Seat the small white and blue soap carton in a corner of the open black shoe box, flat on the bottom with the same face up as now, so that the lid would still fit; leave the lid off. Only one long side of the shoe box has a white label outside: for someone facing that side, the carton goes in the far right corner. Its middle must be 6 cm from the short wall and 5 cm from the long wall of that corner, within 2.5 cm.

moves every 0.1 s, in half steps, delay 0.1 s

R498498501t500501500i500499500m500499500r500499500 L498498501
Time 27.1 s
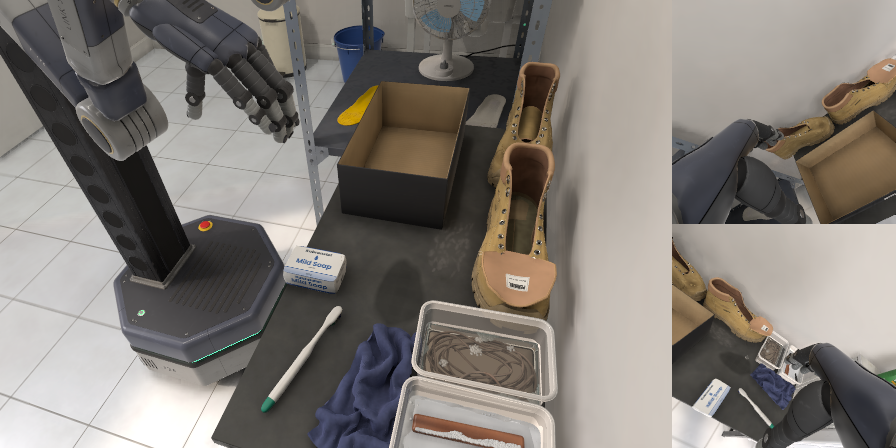C544 R469564362500600500595500469096t515488623i521606624m504606625r487607622l472604602e418580393 L520553461500600500405500531096t515512623i521394624m504394625r487393622l472396602e463567494

R499506504500496500500t500504501i500495501m500495500r500495500l500497502
R501520504498490501500i500494501
R503534507496482501500t500505501m500495500r500495500l500497502
R502546509493474503500t500506501m500500501r500497500l500497502
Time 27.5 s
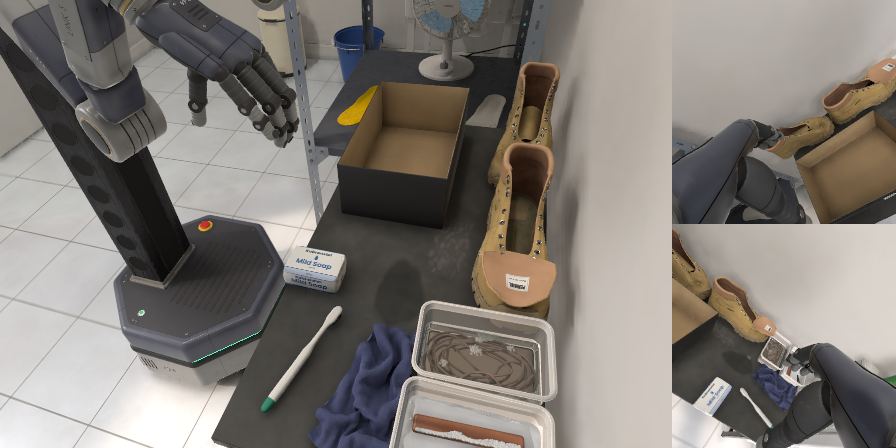C544 R469567363499600499597501474094t515491624i521600625m504602625r488602622l472602604e417581393 L520553461500600500405500531096t515512623i521394624m504394625r487393622l472396602e463567494

R504550511493468503500t500511502i500495501m500499500
R505552512493466503500t500503501i500498501m500499500
R505552512491464502500t500506501i500496501m500496500
R505548512491462502500t500495499i500502499m500498500
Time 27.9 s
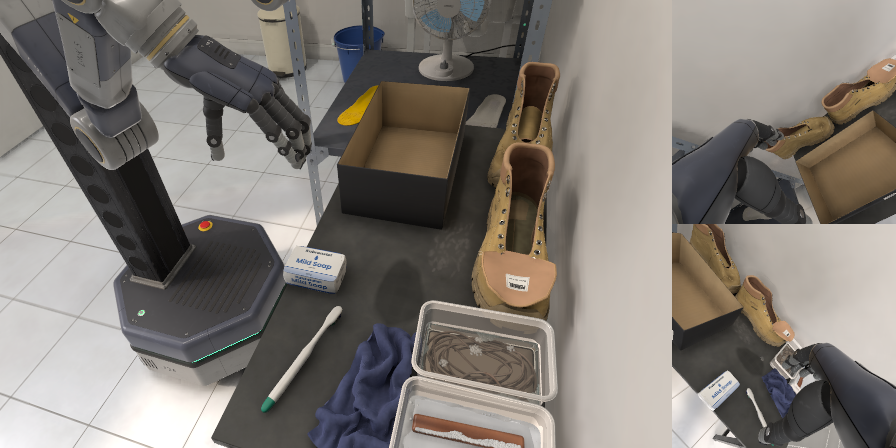C544 R470579364498600494600502498084t515499626i521597626m504600625r488600622l472599605e411586396 L520553460500600500405500531096t515512623i521394624m504394625r487393622l472396602e463567494

R504544511492462500500m500499500
R502542511492464500500
R500542508492464500500
R503542507490464500500
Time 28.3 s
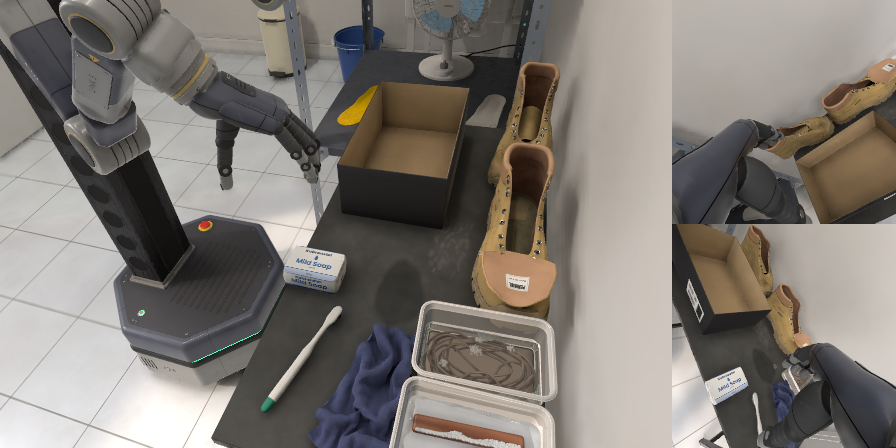C544 R472589366499599487597504526088t515495625i521598625m504599626r488600622l472599605e406589398 L520553460500600500405500531096t515512623i521394624m504394625r487393622l472396602e463567494

R503542507490464498500
R501542506492462498500
R500542508492462498500
R502542511493464496500
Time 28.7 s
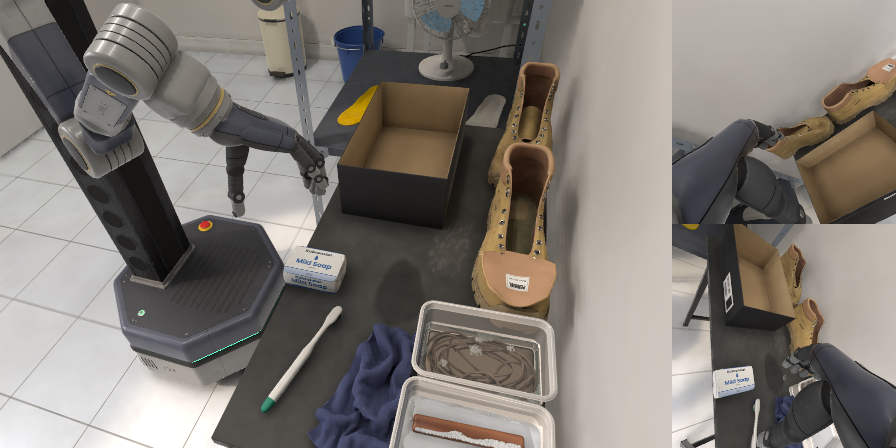C544 R472598367505598481585506552088t515495625i521598625m504599626r488600622l472599605e403591399 L520553460500600500405500531096t515512623i521394624m504394625r487393622l472396602e463567494

R502542511493464496500
R502542511493464496500
R502544511493464494500
R504548511493462494500
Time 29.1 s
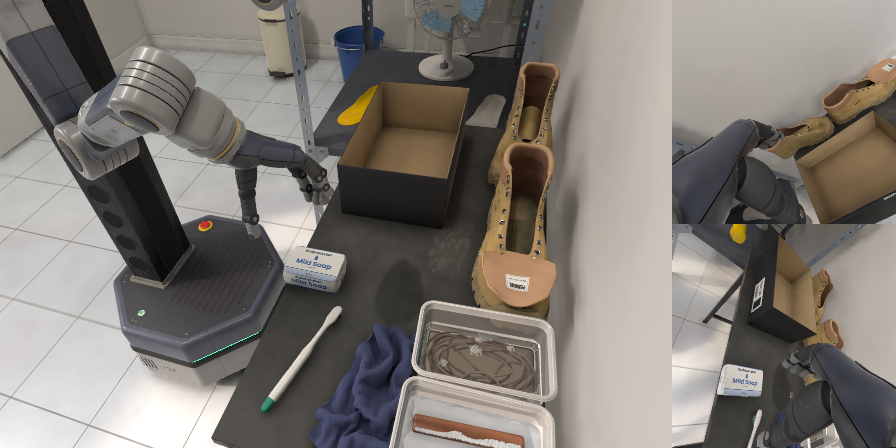C544 R474608369513597478568507573088t515495625i521598625m504599626r488600622l472599605e400593399 L520553460500600500405500531096t515512623i521394624m504394625r487393622l472396602e463567494

R505550512493462494500
R507552514493464494500
R507554514493466494500
R507558516495470495500
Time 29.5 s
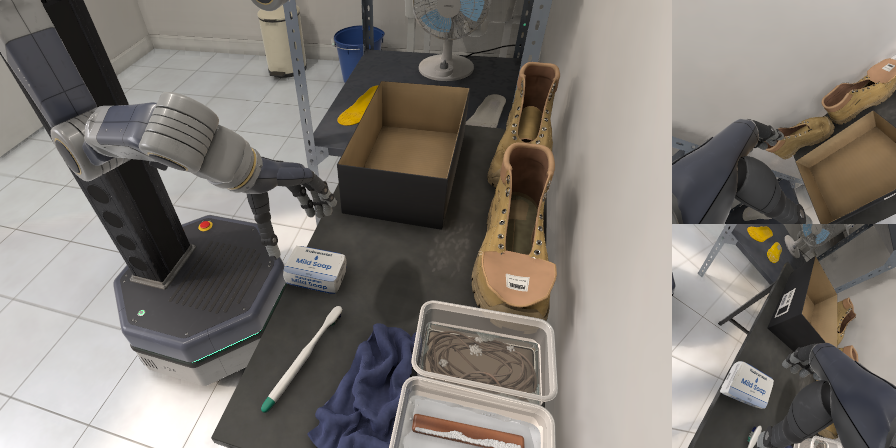C544 R476619372524595478546509588088t515495625i521598625m504599626r488600622l472599605e398594400 L520553460500600500405500531096t515512623i521394624m504394625r487393622l472396602e463567494

R507552516497480495500
R509542514
R508526510499498498500
R503510505
